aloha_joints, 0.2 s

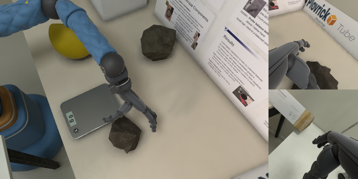R joints 99 9 -67 112 54 -116 86, 497 20 198, 0 0 -100, 100 0 0, 96, tips 17 -13 122, 29 106 123, 6 107 125, -18 107 121. L joints 62 95 -57 85 99 -42 68, 552 622 105, 44 -56 -70, -50 -80 33, 96, tips 17 37 106, 32 -130 107, 6 -131 107, -21 -131 104. Torso joints 208. Camera 711 561 720, -40 21 -89, 48 88 -1
[1.085, 1.656, -0.997, 1.489, 1.735, -0.734, 1.181, 1.00, 0.017, 0.037, 0.106, 0.032, -0.130, 0.107, 0.006, -0.131, 0.107, -0.021, -0.131, 0.104, 1.720, 0.149, -1.164, 1.956, 0.945, -2.023, 1.507, 1.00, 0.017, -0.013, 0.122, 0.029, 0.106, 0.123, 0.006, 0.107, 0.125, -0.018, 0.107, 0.121, 0.208]

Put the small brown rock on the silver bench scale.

[1.090, 1.637, -1.033, 1.392, 2.012, -0.731, 0.852, 1.00, 0.017, 0.037, 0.106, 0.031, -0.130, 0.106, 0.006, -0.131, 0.107, -0.020, -0.131, 0.104, 1.720, 0.149, -1.165, 1.956, 0.945, -2.023, 1.507, 1.00, 0.017, -0.013, 0.122, 0.029, 0.106, 0.124, 0.006, 0.107, 0.125, -0.018, 0.107, 0.121, 0.208]
